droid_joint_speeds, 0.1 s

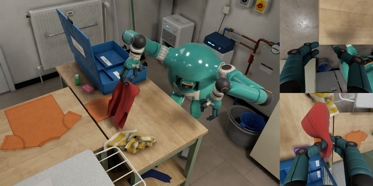R joints 160 63 -96 70 105 -103 66, 605 -227 1104, 26 -14 -95, 84 -45 30, 0, tips 0 -5 141, 12 10 145, -12 10 145. L joints 117 76 -52 102 -65 107 -57, 478 205 961, -9 -16 -98, -46 -87 18, 39, tips 0 28 146, 12 -28 147, -12 -28 147. Torso joints 306. Base. Camera 1546 273 1925, -70 -31 -64, -44 90 4

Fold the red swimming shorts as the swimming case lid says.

[-0.06, 0.15, 0.05, 0.45, 0.14, 0.03, 0.32, 1.00, 0.000, 0.000, 0.000, 0.000, 0.000, 0.000, 0.000, 0.000, 0.000, 0.00, 0.00, 0.00, 0.00, 0.00, 0.00, 0.00, 0.70, 0.000, 0.000, 0.000, 0.000, 0.000, 0.000, 0.000, 0.000, 0.000, 0.001, 0.000, 0.000, 0.00]
